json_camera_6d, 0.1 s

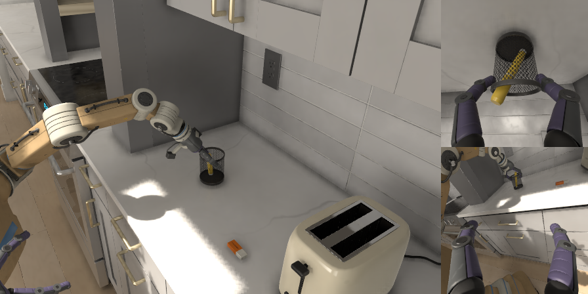R -377 242 790, 51 -20 83, 72 64 -29, 126, tips 0 -74 146, 0 74 147. L -29 38 1192, 53 52 66, -46 -48 75, 72, tips 0 46 146, 0 -42 146. Camera 741, 3 -85 -53
{"right": {"position": [-0.377, 0.242, 0.790], "rotation": [0.474, -0.746, -0.468, 0.715, 0.636, -0.289], "gripper": 0.126, "thumb": [0.000, -0.074, 0.146], "index": [0.000, 0.074, 0.147]}, "left": {"position": [-0.029, 0.038, 1.192], "rotation": [-0.709, 0.705, 0.016, -0.460, -0.480, 0.747], "gripper": 0.072, "thumb": [0.000, 0.046, 0.146], "index": [0.000, -0.042, 0.146]}}

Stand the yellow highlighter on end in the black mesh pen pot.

{"right": {"position": [-0.377, 0.242, 0.790], "rotation": [0.474, -0.746, -0.468, 0.715, 0.636, -0.290], "gripper": 0.126, "thumb": [0.000, -0.074, 0.146], "index": [0.000, 0.074, 0.147]}, "left": {"position": [-0.030, 0.024, 1.194], "rotation": [-0.709, 0.705, 0.016, -0.460, -0.480, 0.747], "gripper": 0.057, "thumb": [0.000, 0.037, 0.146], "index": [0.000, -0.029, 0.145]}}
